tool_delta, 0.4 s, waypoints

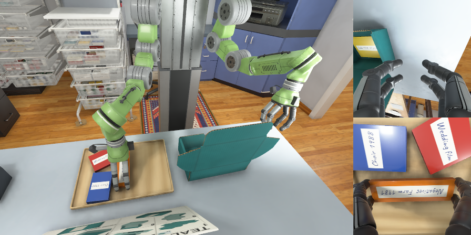R -176 599 388, 0 100 0, -20 0 98, 126, tips 19 -86 139, 18 87 138, -18 87 138, -18 -86 138. L 411 470 518, -16 95 -28, 97 20 12, 39, tips 18 27 147, 18 -27 146, -18 -28 146, -18 27 147. Base. Camera 1500, 3 65 76, 100 -5 0

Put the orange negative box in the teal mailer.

R497500441500500502500t500521508i500466511m500467511r500534511 L500500500500500500501t500500500i500499500m500500500r500501500 B500500500
